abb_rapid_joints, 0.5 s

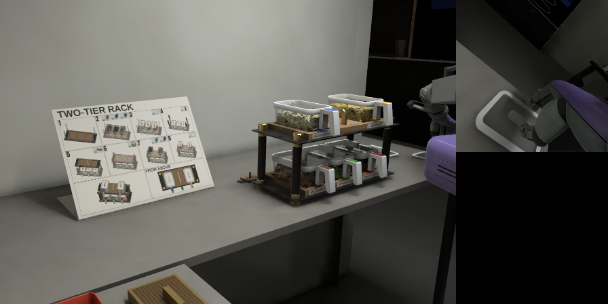R joints 19 79 209 -33 -57 61, 748 -318 861, 0 0 -100, 39 -92 0, 32, tips 15 24 122, 23 71 123, 6 71 123, -9 32 78, -18 32 70. Torso joints 692. Base. Camera -646 791 1274, 94 -20 -27, -21 -98 0
MoveAbsJ [19.1,79.1,209.0,-32.5,-56.8,60.9], vmax, fine, tool0;
g_MoveTo 32.1;
Set_thumb [14.9,24.2,121.8];
Set_index [23.4,71.3,122.6];
Set_middle [6.3,71.3,123.0];
Set_ring [-8.6,31.9,78.3];
Set_little [-18.4,32.2,70.3];
Set_torso [692.5];
Set_base [0.0,0.0,0.0];

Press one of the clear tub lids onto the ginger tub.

MoveAbsJ [19.3,79.1,208.5,-32.4,-56.7,60.6], vmax, fine, tool0;
g_MoveTo 32.7;
Set_thumb [15.0,23.5,122.1];
Set_index [23.6,71.6,122.7];
Set_middle [6.4,71.2,123.3];
Set_ring [-8.7,32.0,78.0];
Set_little [-17.9,32.8,70.7];
Set_base [-0.1,-0.3,0.0];
